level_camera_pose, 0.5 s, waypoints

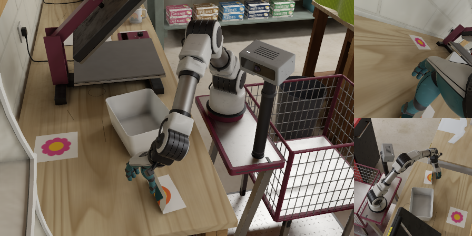R -103 847 842, -1 100 0, -76 -1 65, 75, tips 15 2 124, 21 92 125, 4 92 125, -13 93 122. Camera 925, 1 58 82, 100 -1 0
R474712461499600500424499565075t500500500i500500500m500500500r500500500

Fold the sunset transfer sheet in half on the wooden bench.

R476716461499600501453499588088t500493500i499507500m500506500r500506500
